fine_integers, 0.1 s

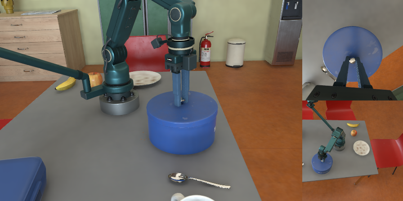R 297 14 117, 0 3 -100, 0 100 3, 20. Camera 722 -458 415, -69 59 -43, 66 75 -4
29719,1405,11695,6,31402,413,1965

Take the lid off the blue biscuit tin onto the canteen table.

29702,1372,12774,6,31414,185,44
